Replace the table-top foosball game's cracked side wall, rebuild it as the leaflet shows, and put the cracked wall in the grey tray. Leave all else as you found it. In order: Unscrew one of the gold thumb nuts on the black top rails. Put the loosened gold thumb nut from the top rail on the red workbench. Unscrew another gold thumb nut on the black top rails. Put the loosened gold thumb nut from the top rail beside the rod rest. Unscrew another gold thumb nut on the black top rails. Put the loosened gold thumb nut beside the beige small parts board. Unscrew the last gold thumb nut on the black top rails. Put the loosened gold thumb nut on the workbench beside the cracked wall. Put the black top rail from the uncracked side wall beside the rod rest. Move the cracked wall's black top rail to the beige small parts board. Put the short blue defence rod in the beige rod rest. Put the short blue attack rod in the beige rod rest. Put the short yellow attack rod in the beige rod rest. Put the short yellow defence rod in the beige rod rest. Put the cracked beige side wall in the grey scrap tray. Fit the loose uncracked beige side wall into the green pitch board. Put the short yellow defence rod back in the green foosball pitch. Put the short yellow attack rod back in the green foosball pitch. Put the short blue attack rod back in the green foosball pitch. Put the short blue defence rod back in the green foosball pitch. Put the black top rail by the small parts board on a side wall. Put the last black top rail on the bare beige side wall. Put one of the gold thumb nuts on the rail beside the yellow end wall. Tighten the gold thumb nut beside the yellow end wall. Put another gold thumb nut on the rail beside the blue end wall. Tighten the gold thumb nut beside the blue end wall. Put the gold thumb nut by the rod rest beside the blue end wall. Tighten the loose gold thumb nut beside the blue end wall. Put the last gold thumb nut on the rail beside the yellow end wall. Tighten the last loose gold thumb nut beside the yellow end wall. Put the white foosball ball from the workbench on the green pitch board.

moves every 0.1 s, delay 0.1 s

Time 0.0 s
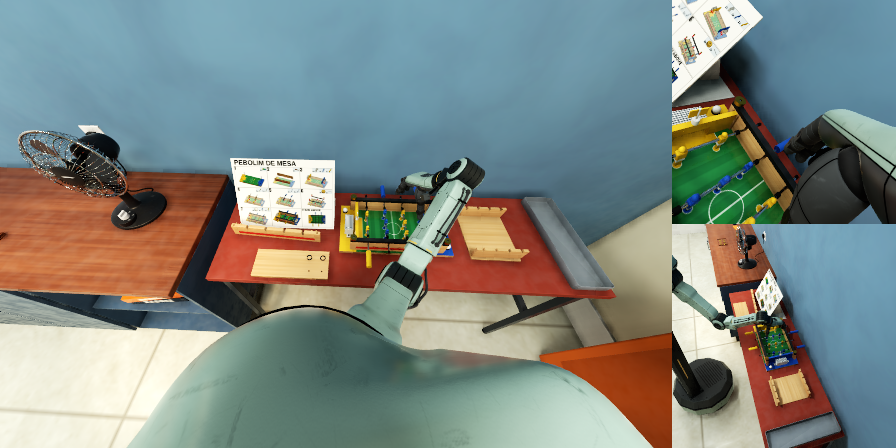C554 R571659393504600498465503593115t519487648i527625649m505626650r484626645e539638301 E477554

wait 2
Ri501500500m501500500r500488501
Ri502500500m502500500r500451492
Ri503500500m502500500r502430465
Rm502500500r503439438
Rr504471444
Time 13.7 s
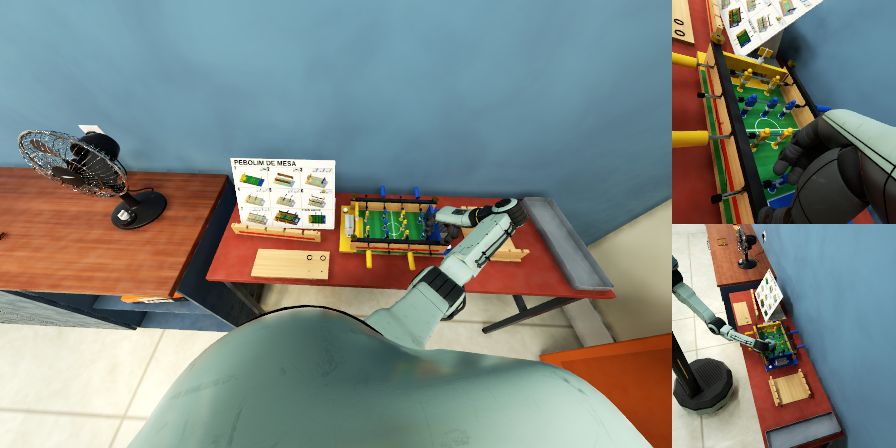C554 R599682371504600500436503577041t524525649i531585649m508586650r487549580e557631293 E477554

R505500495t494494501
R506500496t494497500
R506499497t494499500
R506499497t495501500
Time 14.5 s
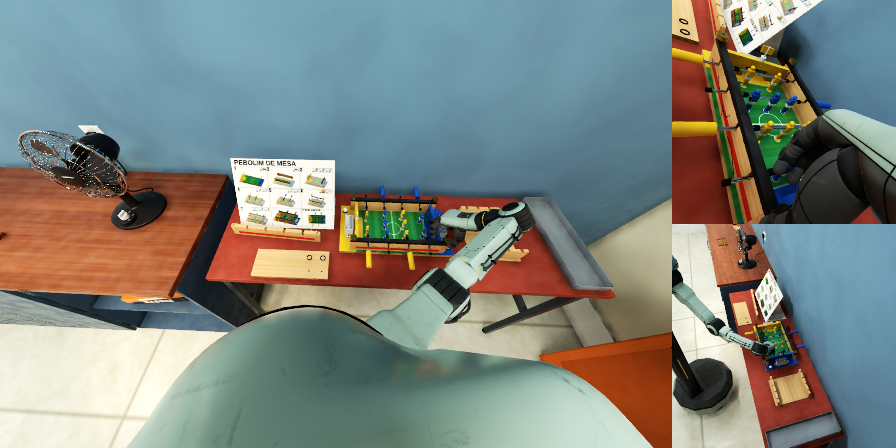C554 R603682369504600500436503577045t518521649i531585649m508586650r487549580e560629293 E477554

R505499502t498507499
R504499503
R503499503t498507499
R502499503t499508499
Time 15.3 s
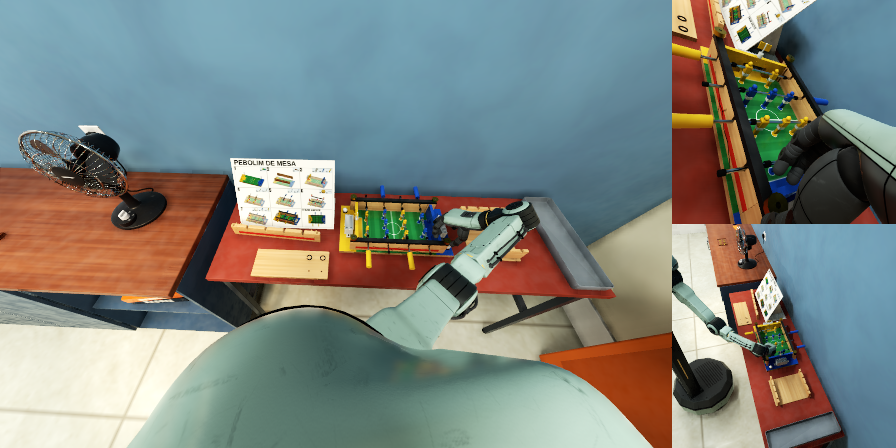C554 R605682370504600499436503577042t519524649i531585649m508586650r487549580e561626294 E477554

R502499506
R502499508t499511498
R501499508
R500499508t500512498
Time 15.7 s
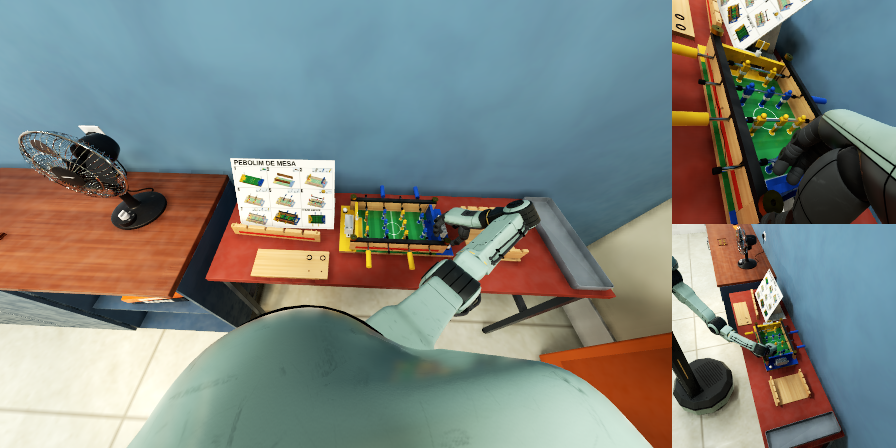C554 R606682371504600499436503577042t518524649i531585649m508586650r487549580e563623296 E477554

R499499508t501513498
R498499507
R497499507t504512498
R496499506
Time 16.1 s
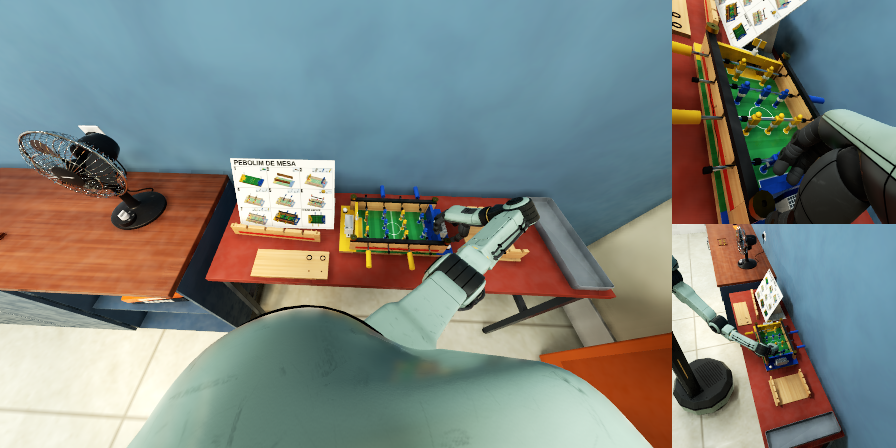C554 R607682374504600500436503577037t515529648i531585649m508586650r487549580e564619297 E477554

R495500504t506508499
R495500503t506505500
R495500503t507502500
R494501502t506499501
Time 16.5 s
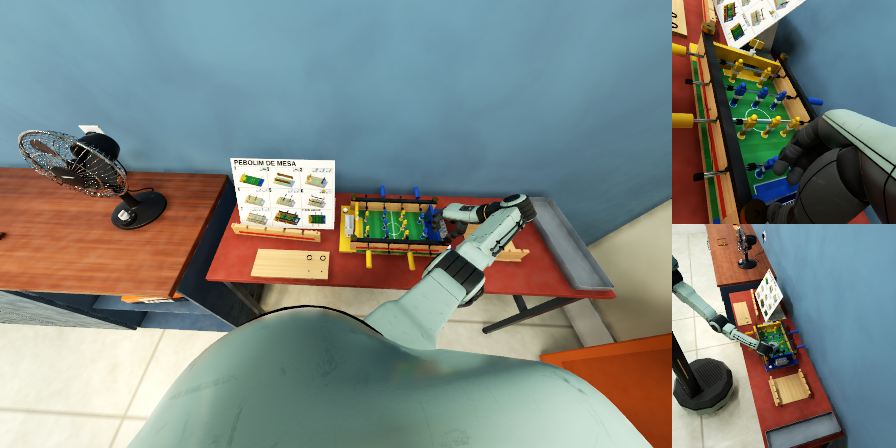C554 R605681376504600500436503577031t518535647i531585649m508586650r487549580e563619298 E477554

R494501501t505497501
R493501500t505495501
R493501500t505494501
R494501499t505493501
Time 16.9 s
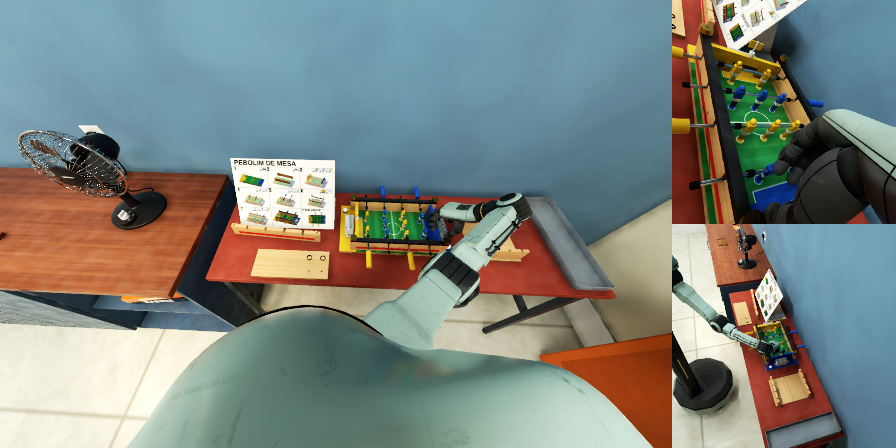C554 R603682377504600500436503577033t519533648i531585649m508586650r487549580e561621298 E477554

R494501497t505493501
R494501496t505492501
R494500495t505492501
R496500494t504491502
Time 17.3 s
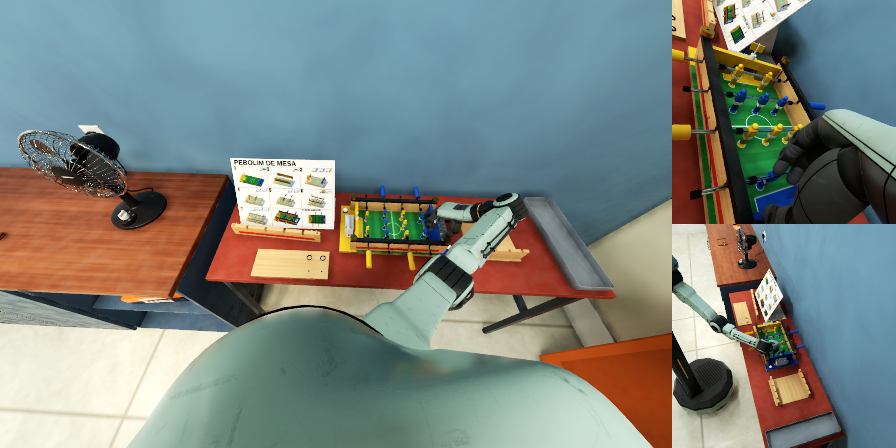C554 R600681377504600500436503577035t521531648i531585649m508586650r487549580e560625297 E477554

R497501494t503491502
R498501493t502491502
R498501492t501490501
R500501492t500490501
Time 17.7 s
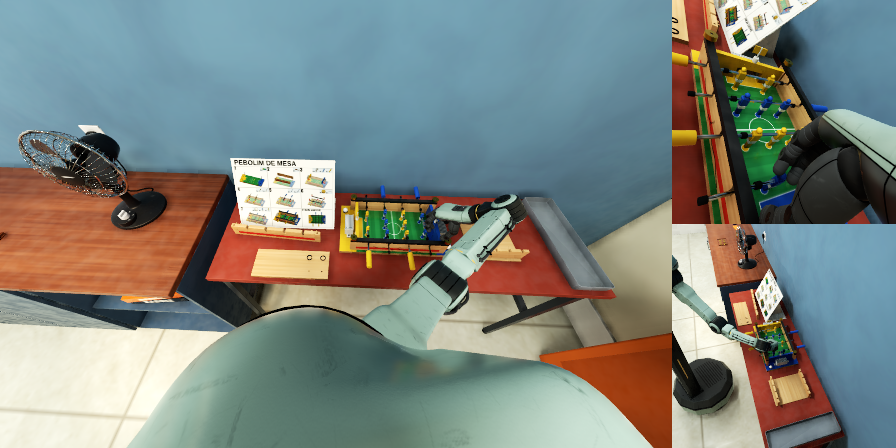C554 R599681375504600500436503577036t523530649i531585649m508586650r487549580e558628295 E477554

R501501492t499489501
R502501493t498488501
R503501493
R504500493t495488500
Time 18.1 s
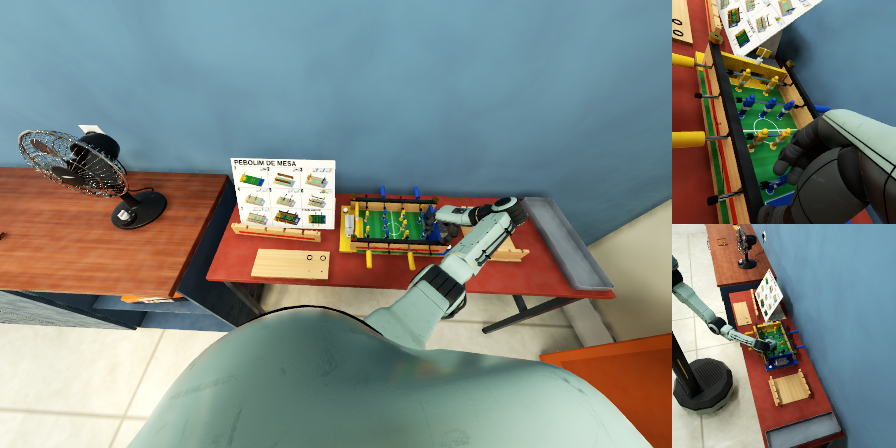C554 R599682372504600500436503577039t525527649i531585649m508586650r487549580e557630294 E477554

R505500494t494490500
R506500495t493492500
R506500495t492495500
R506499496t492498500
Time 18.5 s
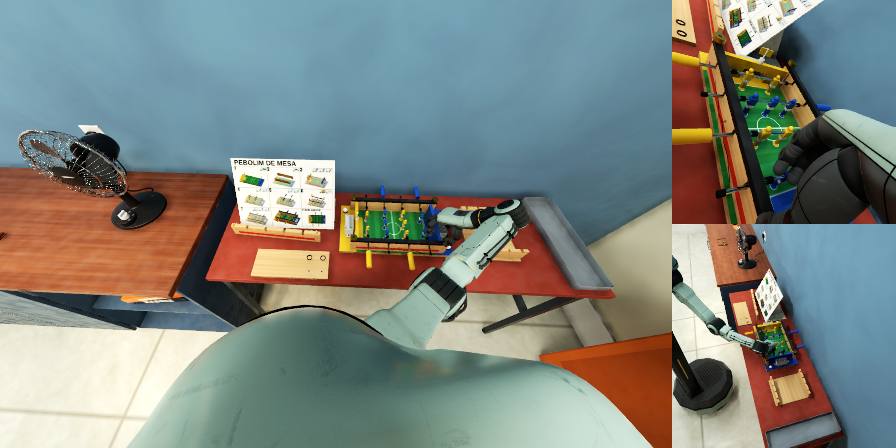C554 R600682370504600500436503577046t522520649i531585649m508586650r487549580e558630293 E477554

R506499497t492500500
R507499499t493502499
R507499500t494504499
R506499501t495506499
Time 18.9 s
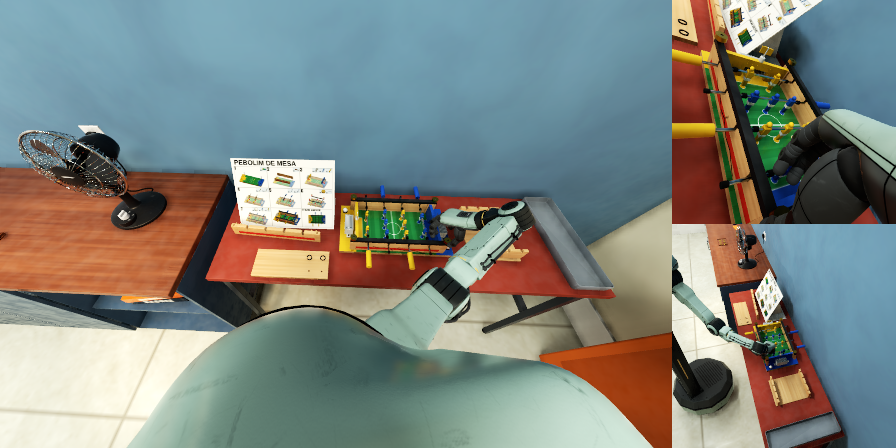C554 R602682369504600500436503577047t518519649i531585649m508586650r487549580e559629293 E477554

R506499502t496507499
R506499502t497508499
R505499503t498508499
R504499503t498509499
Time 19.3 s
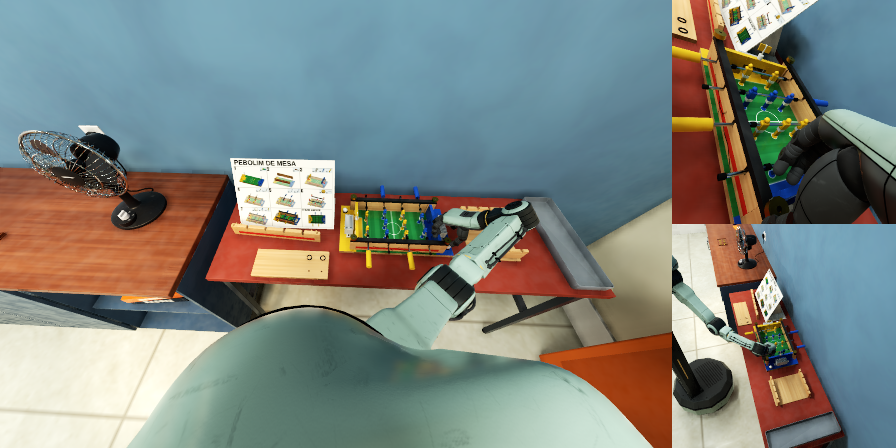C554 R605682370504600500436503577044t517522649i531585649m508586650r487549580e561626294 E477554

Rt499509499
Rt499510499
Rt500510499
hold
R500500503t500510499
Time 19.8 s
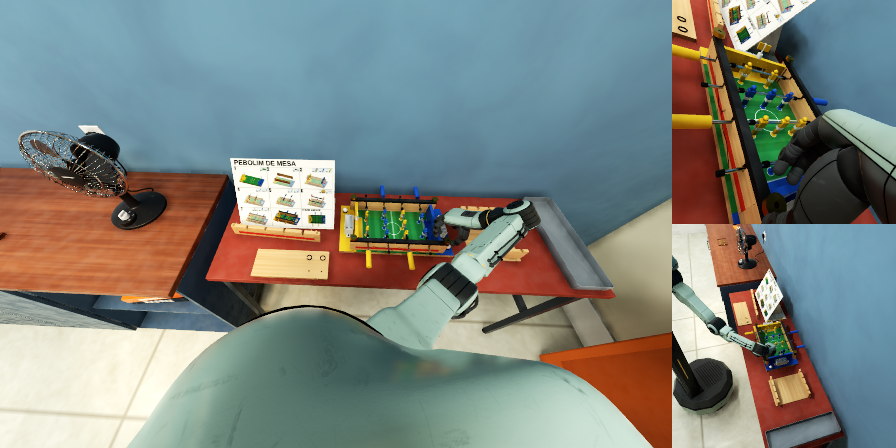C554 R605681370504600500436503577042t518524649i531585649m508586650r487549580e562625294 E477554

R501500505t500511498
R501500507t500511498
R501500508t500512498
R500500508
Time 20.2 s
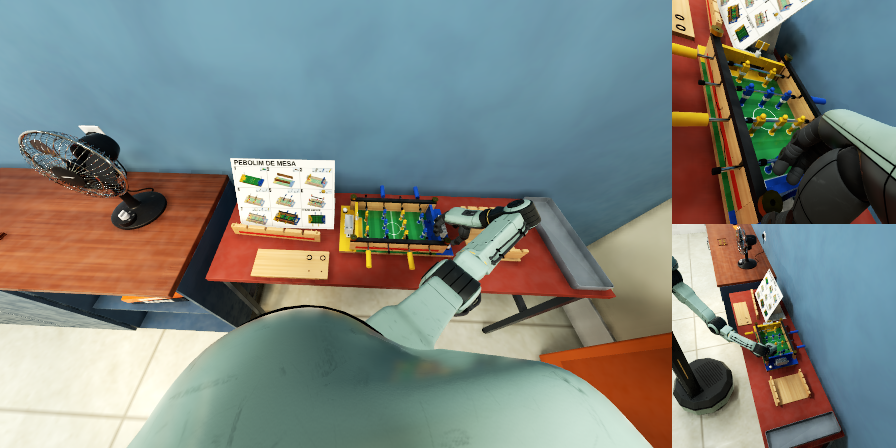C554 R606682371504600499436503577042t518524649i531585649m508586650r487549580e563622296 E477554

R498500508t501513498
R497500507t503512498
R496500506t505511498
R496500506t506510498
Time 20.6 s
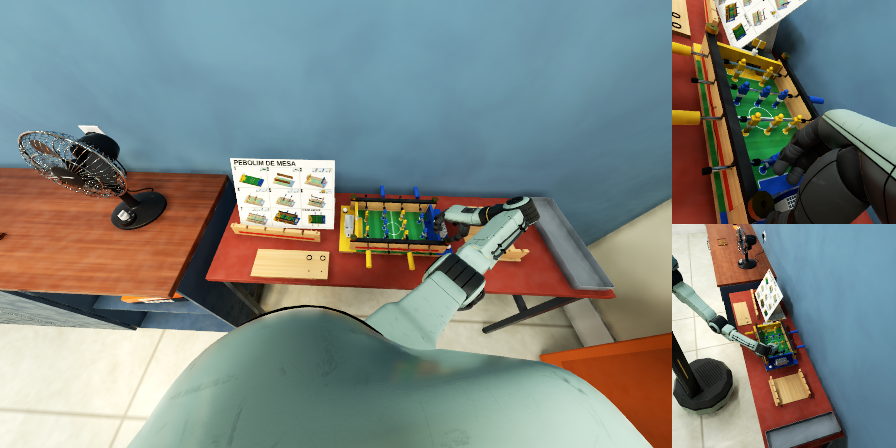C554 R606682374504600500436503577037t515529648i531585649m508586650r487549580e564620297 E477554

R495500506t507508499
R495500504t507505500
R495500503t507501500
R495500502t506498501
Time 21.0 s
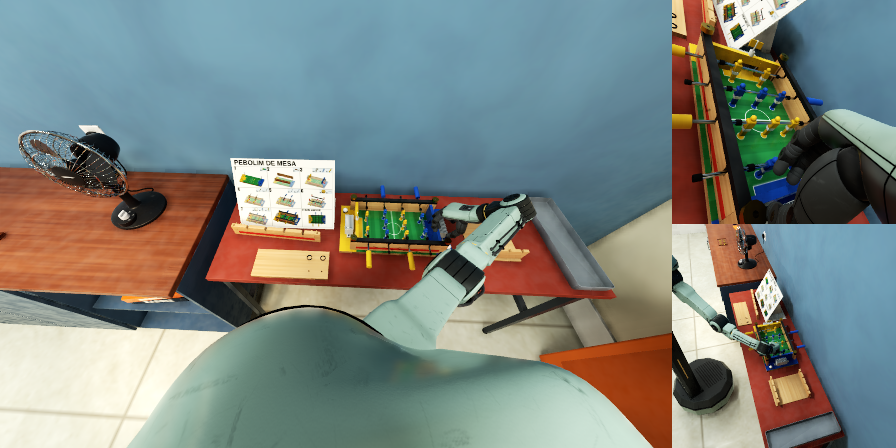C554 R605681376504600500436503577031t519535647i531585649m508586650r487549580e563619299 E477554

R494501501t505496501
R494501500t504495501
R493501499t503494501
R493501498t504494501
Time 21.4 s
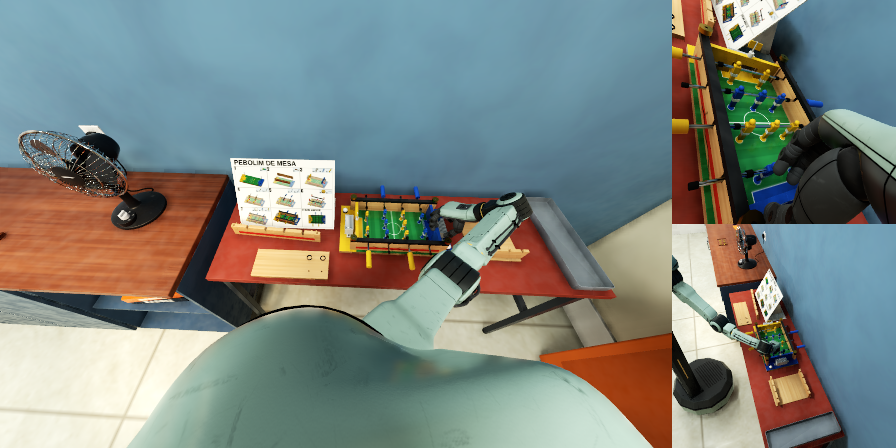C554 R603681377504600500436503577034t520533648i531585649m508586650r487549580e562621298 E477554

R494501497t504493501
R494501496t504493501
R495501496t504492502
R496501495t503492502
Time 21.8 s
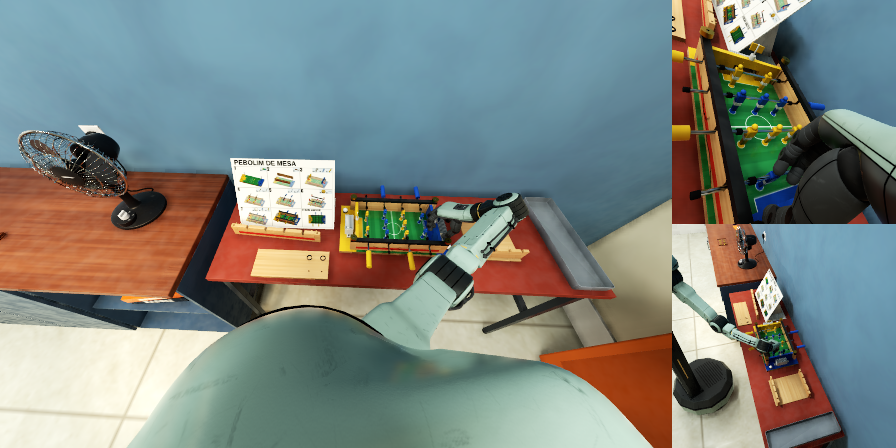C554 R601681377504600500436503577036t521531648i531585649m508586650r487549580e560624297 E477554

R497501494t502491502
R498501493t502491501
R499501493t502490501
R499501492t501490501
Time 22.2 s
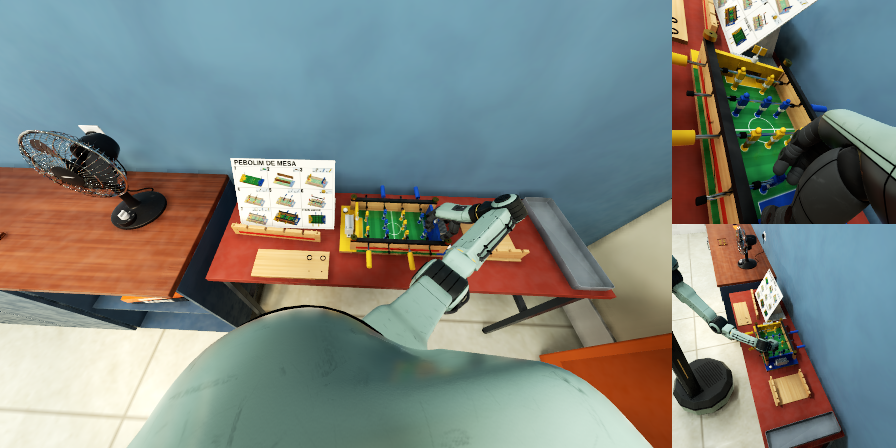C554 R599681375504600500436503577036t521530649i531585649m508586650r487549580e559627296 E477554

R500502491t501489501
R502501491t500489501
R503501492t499488501
R504501493t497487501
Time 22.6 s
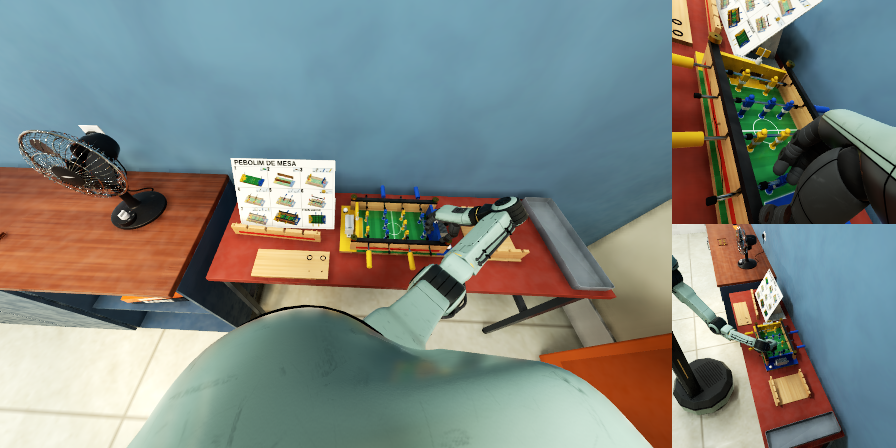C554 R599682373504600500436503577038t525528649i531585649m508586650r487549580e558630294 E477554

R504500493t495489500
R505500494t493490500
R506500495t492493500
R507499496t493496500
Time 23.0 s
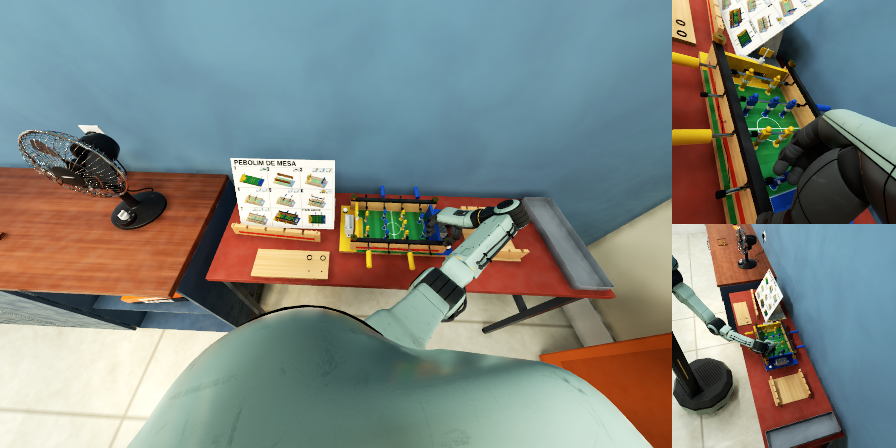C554 R600682370504600500436503577046t522520649i531585649m508586650r487549580e558631293 E477554

R507499497t493499500
R506499498t494502499
R506499500t494504499
R506499501t495506499
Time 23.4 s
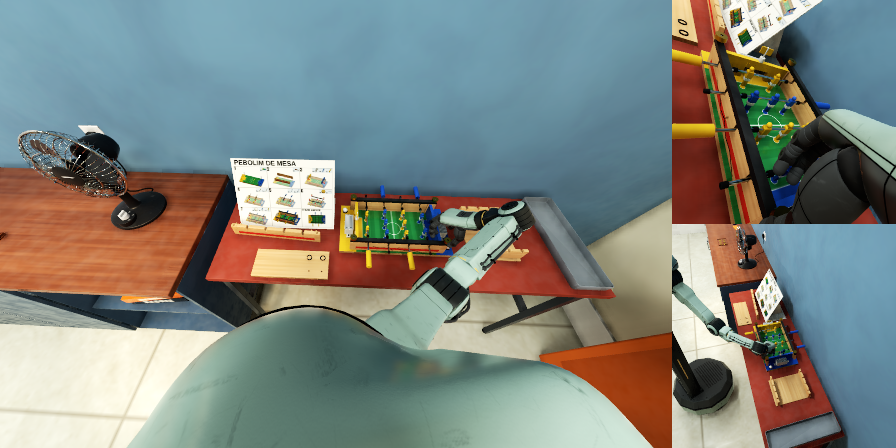C554 R602682369504600500436503577047t519519649i531585649m508586650r487549580e559630293 E477554

R506499501t496506499
R506499502t496508499
R506499504t497508499
R505499504t497509499
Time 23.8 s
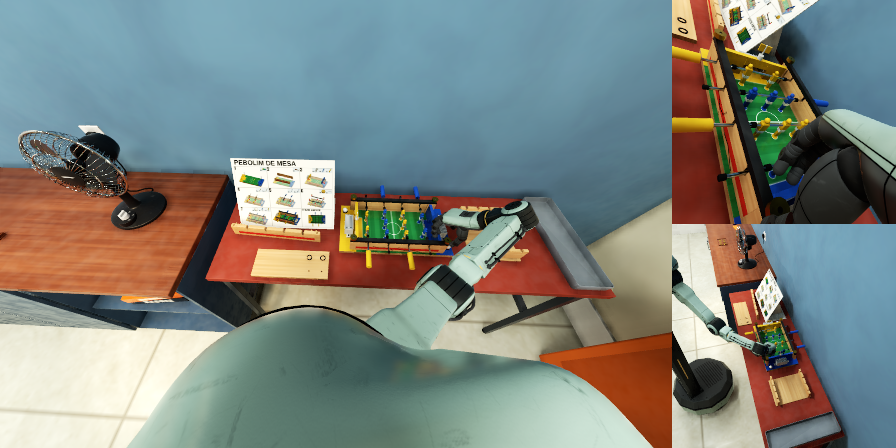C554 R604682370504600499436503577045t518521649i531585649m508586650r487549580e561626294 E477554

Rt498509499
Rt499510499
Rt499510499
Rt500511499
R500499503t500511499
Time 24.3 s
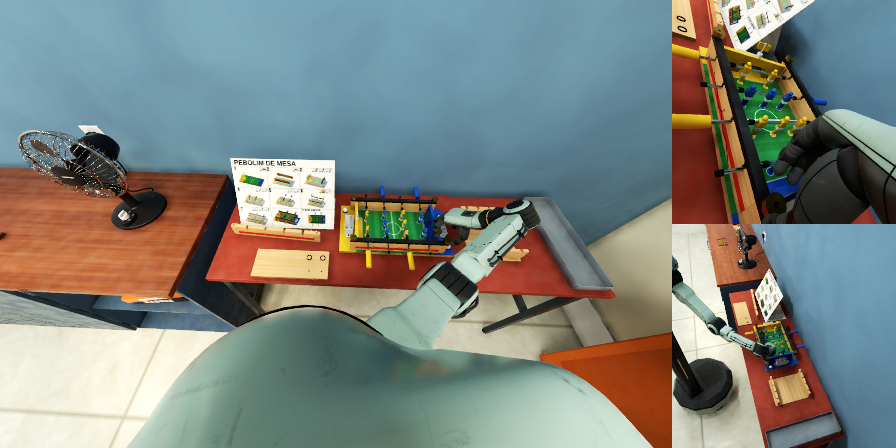C554 R605682370504600500436503577043t517523649i531585649m508586650r487549580e562625294 E477554

R501499505t500512499
R501499507t500512498
R501499507t501513498
R500499508
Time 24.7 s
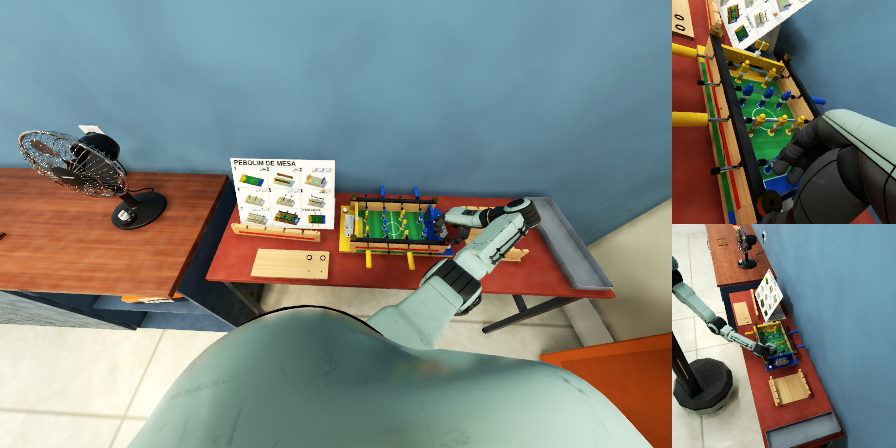C554 R606681371504600499436503577042t517525649i531585649m508586650r487549580e563622296 E477554

R498499508t502513498
R497499507t503512498
R496499506t505511498
R496499506t506509498
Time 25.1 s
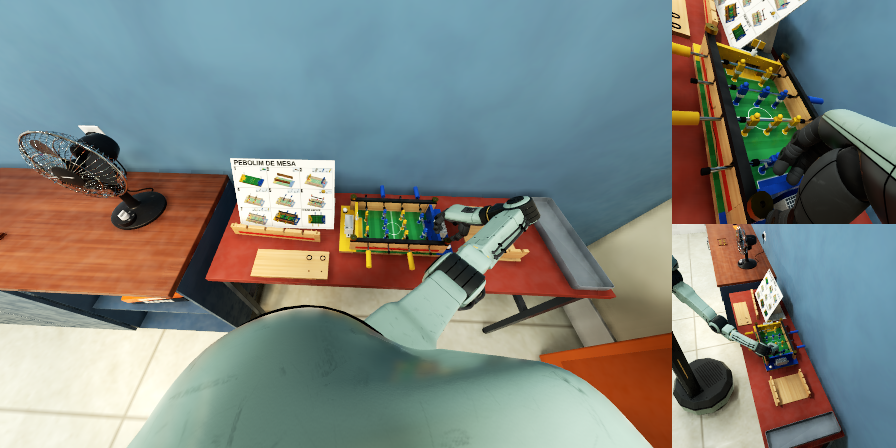C554 R607681374504600500436503577035t515531648i531585649m508586650r487549580e564619297 E477554

R495500505t507506499
R495501504t507502500
R495501503t506499501
R496501502t504496501
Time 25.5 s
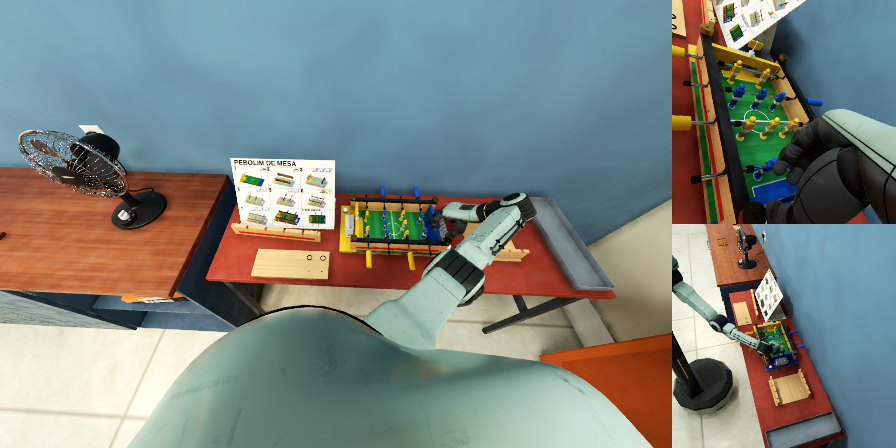C554 R605681377504600500436503577031t520535647i531585649m508586650r487549580e563619299 E477554

R495501501t504495501
R493501500t504495501
R492501500t504495501
R492502499t505495501
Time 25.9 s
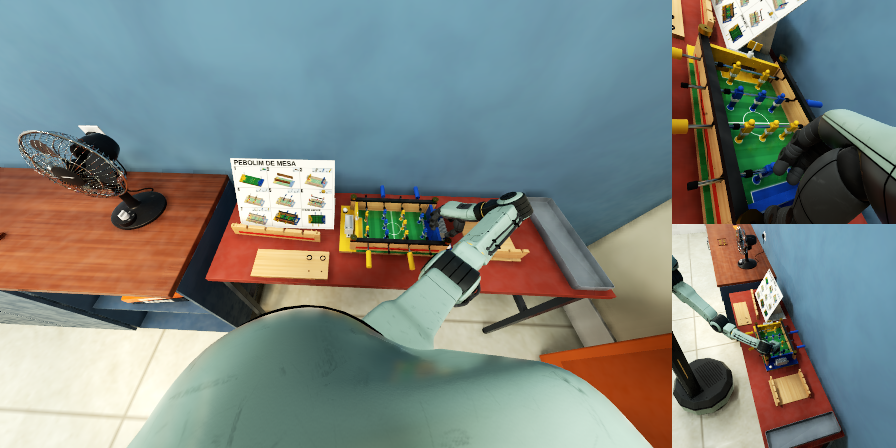C554 R603681377504600500436503577036t518530648i531585649m508586650r487549580e561621299 E477554

R493502497
R494502496t506495501
R494502495
R495501494t506493501
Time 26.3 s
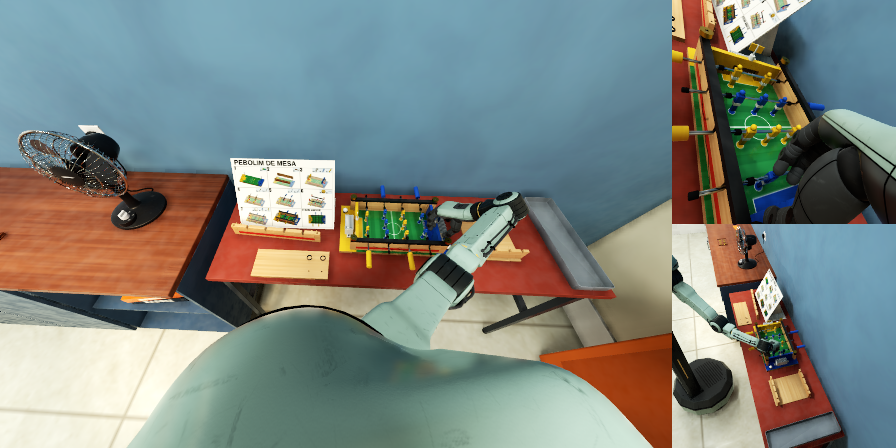C554 R600681377504600500436503577036t520530648i531585649m508586650r487549580e560624298 E477554

R496501494t504493501
R498501494t502493501
R499501493t501493501
R499501492
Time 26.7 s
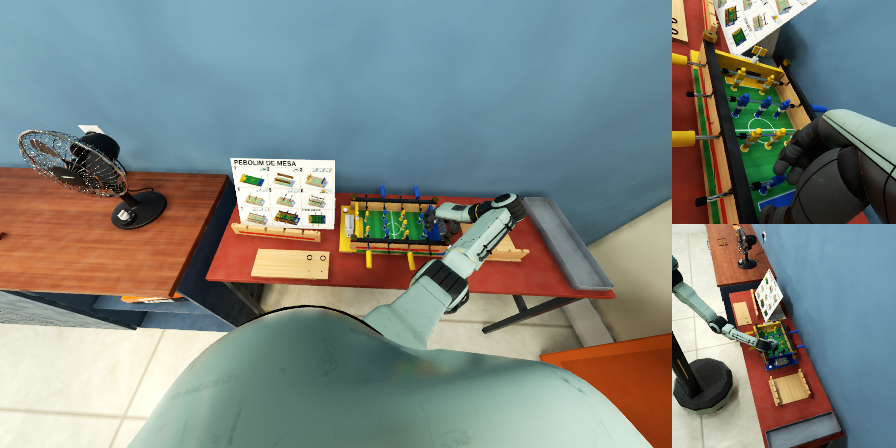C554 R599681375504600500436503577037t523529648i531585649m508586650r487549580e558628296 E477554

R500501492t499492501
R501500492t499491501
R500500492t498491501
R499500491t497490501
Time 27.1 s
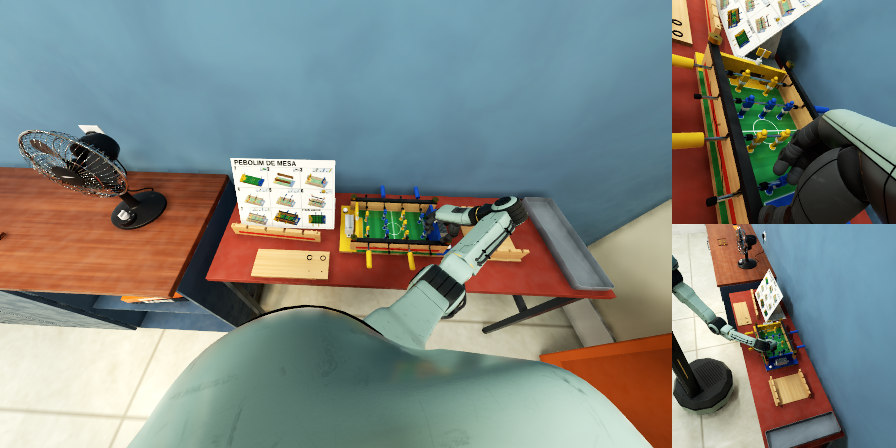C554 R598681372504600500436503577039t524527649i531585649m508586650r487549580e557630294 E477554

R499500489t496492500
R502500489t495495500
R507499489500500500500t498503500
R512499491t499506500
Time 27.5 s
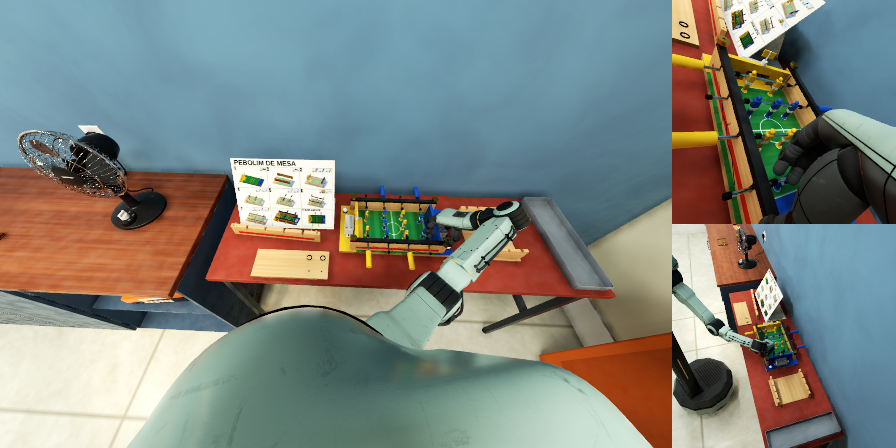C554 R599681368504600500436503577046t519520649i531585649m508586650r487549580e556633291 E477554

R515500495t501507500
R517501499
R517503502
R513503502500505500500
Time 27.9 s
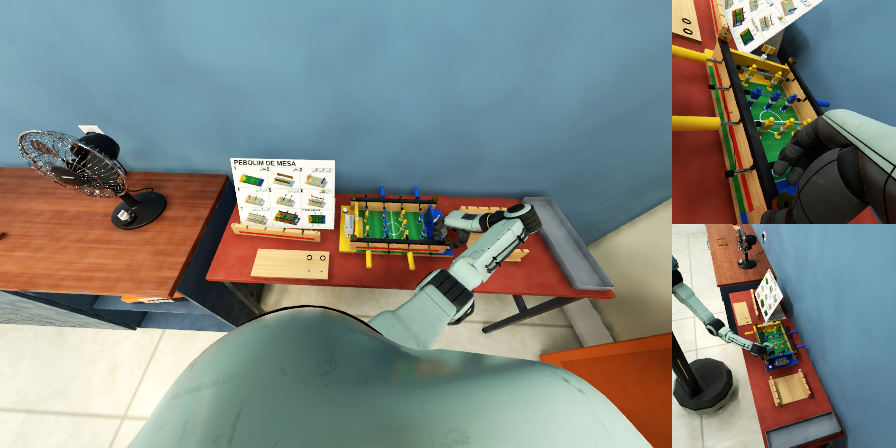C554 R606682367504600500436502577040t520526649i531585649m508586650r487549580e562627292 E477554

R506501501500516500500
R501500500500525499500
R499500499500528499500
R499500500501520500500
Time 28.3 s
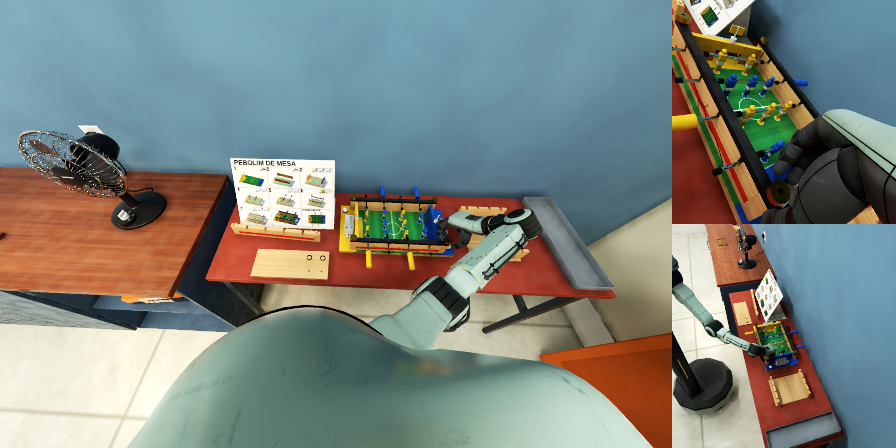C554 R609682367504600498465503593040t520527649i531585649m508586650r487549580e556636287 E477554

R499500500501509500500
hold
hold
R499500500500502500500
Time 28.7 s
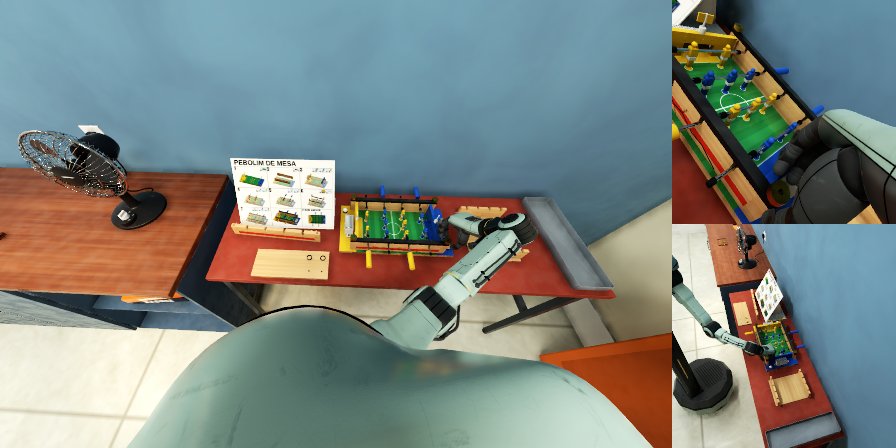C554 R609682367503600499472502596040t520527649i531585649m508586650r487549580e554639285 E477554

R499500500500515500500
R499501500499530500500
R499500500500536500500
R499500500500536499500
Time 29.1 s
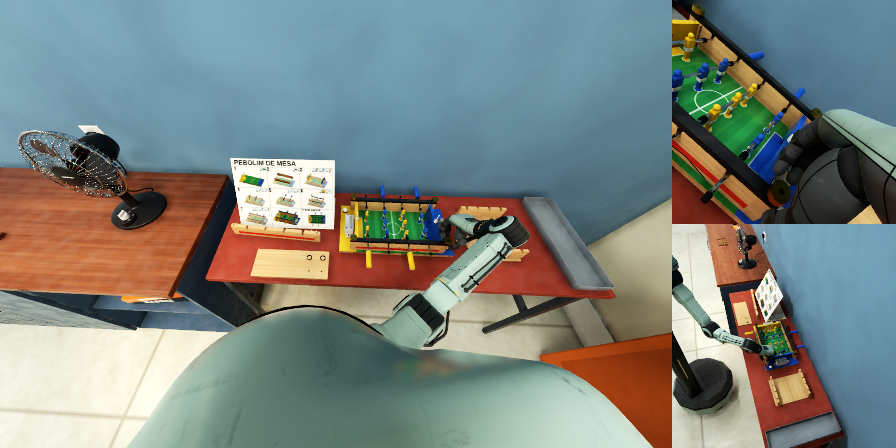C554 R610682366502600497503503600040t520527649i531585649m508586650r487549580e548644283 E477554

R499500500500535499500
R499500501500535500500
R500500501500535500500
R500500501500534499500
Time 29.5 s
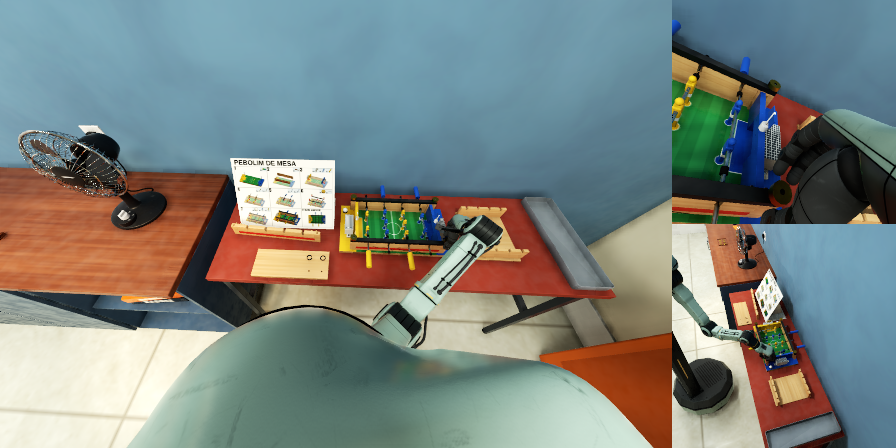C554 R610682364500600497560503580040t520527649i531585649m508586650r487549580e535653280 E477554

R499500500500534499500
R499500500499534499500
R499500501499535499500
R500500501499535499500
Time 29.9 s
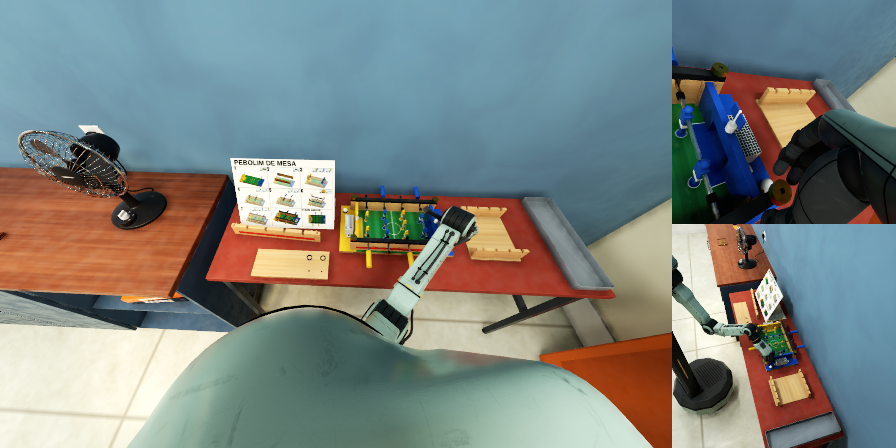C554 R610682363499600497592502539040t520527649i531585649m508586650r487549580e530654284 E477554

R500500501499536500500
R500499501499537500500
R500499501499538500500
R500500501499538500500
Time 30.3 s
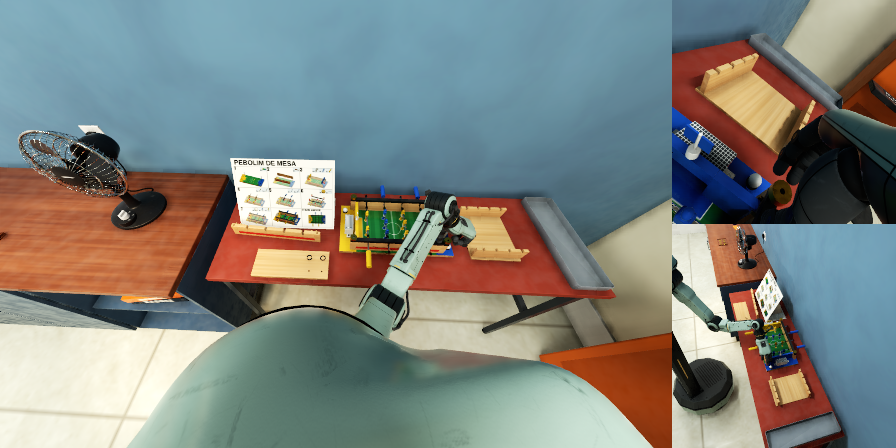C554 R609682362497600499599503484040t520527649i531585649m508586650r487549580e530648294 E477554

R500500501499538500500t500502500i500501501
R500499501499528500500t500505500i500498501m500496500
R500498500499513500500t500508499i500494500m500493500
Rt500510500i500490500m500490500
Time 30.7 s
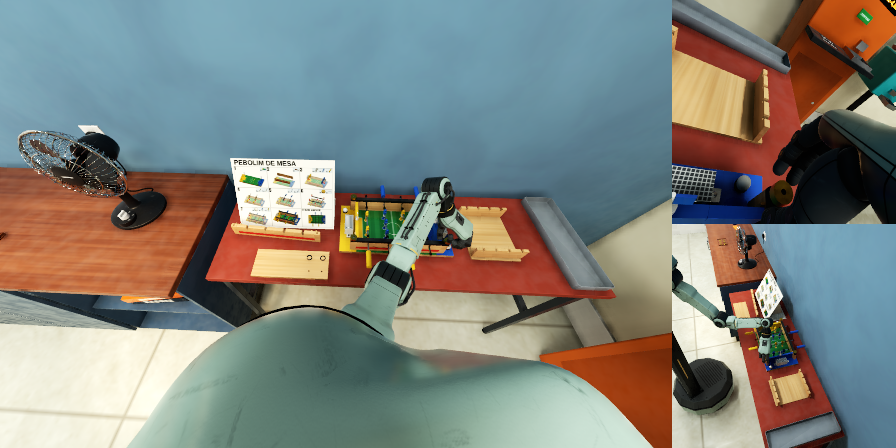C554 R608682361497600500584503446033t520531649i531583650m508582650r487549580e533640303 E477554

R500499500500499500500t500506500i500494500m500495500
Rt500504500i500495500m500495500
R500501500499499500500t500501499i500499499m500499499
R500501500499489500500t500507498i499497499m500496499r500500498
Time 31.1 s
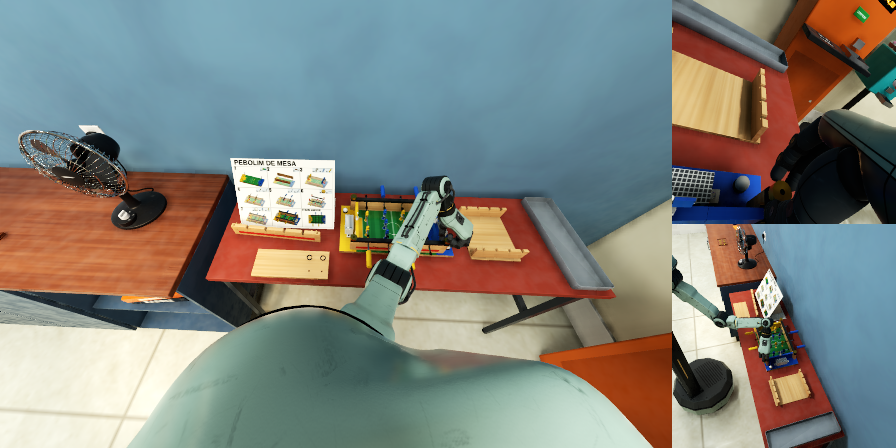C554 R608682361497600499585502447021t520536649i531575650m508576650r487549580e534640303 E477554

R499500500500473500500t501512497i499495499m500495498r500500496
R499500499500464500500t501514496i499494499m500493498
R500500498500462500500t500513496i499494498m500492497r500500496
R501500498501463500500t499514496i499493498m500491497r500500497
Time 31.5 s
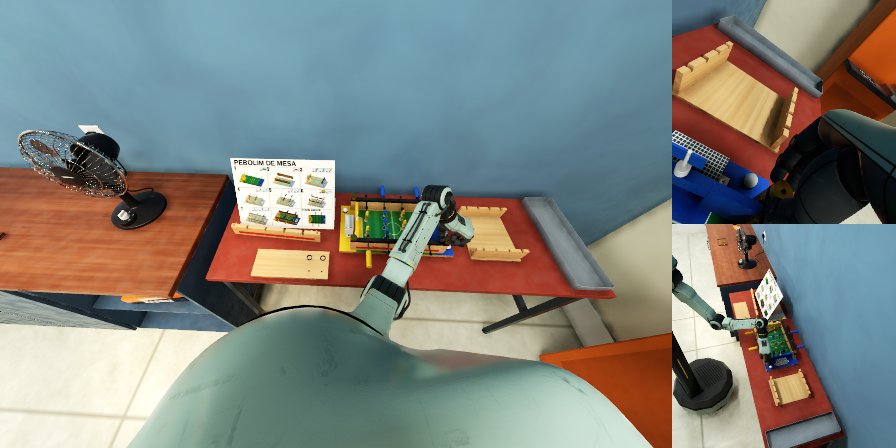C554 R609682362497600497600503493017t521539648i530574650m508576650r487549576e530649293 E477554

R501500499501463500500r500500497
R501500499500464500500r500500497
R501500499500465500500r500501497
R501500499501465500500
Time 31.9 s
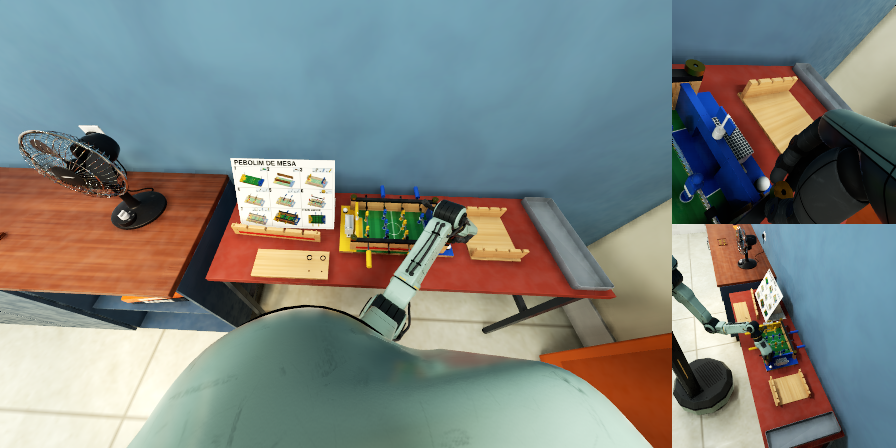C554 R610682363499600495589503546017t520538649i530573649m508575650r487549572e530654283 E477554

R501500499501465500500i499495499r500501497
R502500499501466500500
R502499499501466501500
R502499499500465501500m500493497r499501498
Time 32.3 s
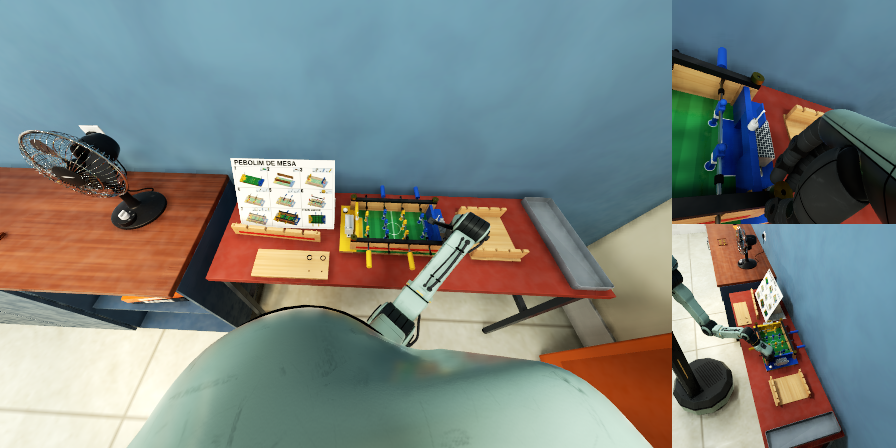C554 R610682365502600496553502585017t520538649i530573650m508575650r487550569e536653280 E477554

R502500500500465501500
R502499500501465501500
R502499500501463500500
R502500500500462500500
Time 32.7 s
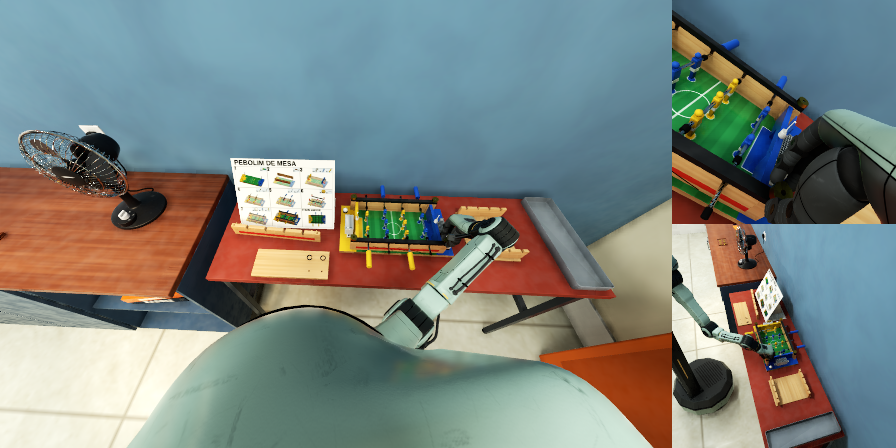C554 R609682366504600497501503600017t521538649i530572650m509575650r486551567e547646282 E477554

R502499501500465501500
R502499501500469501500
R502499501500470500500
R502499501500474500500
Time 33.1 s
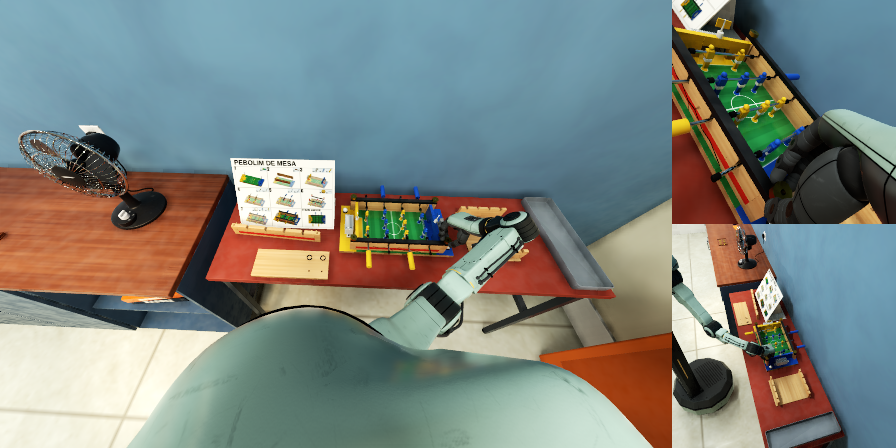C554 R608682367505600499453503588017t521538649i530573650m509575650r486551567e558633289 E477554

R502498502500486501500
R502496502
R501495502
R501495502
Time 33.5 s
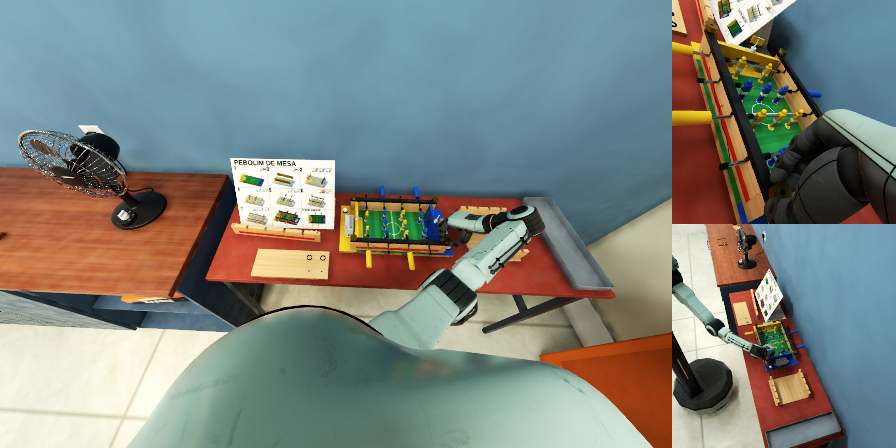C554 R608682367504600500442502582017t521538649i530573650m509575650r486551567e562628291 E477554

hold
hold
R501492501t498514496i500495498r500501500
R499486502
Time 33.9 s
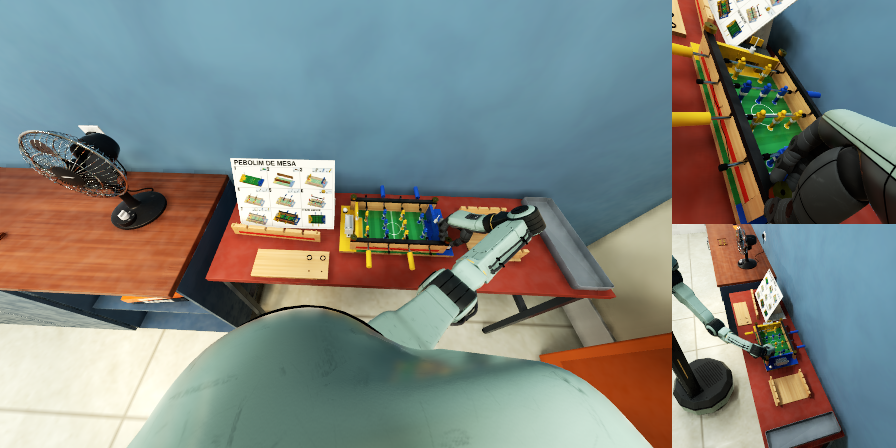C554 R608680367504600500442502582017t521538649i530573650m509575650r486551567e561628291 E477554

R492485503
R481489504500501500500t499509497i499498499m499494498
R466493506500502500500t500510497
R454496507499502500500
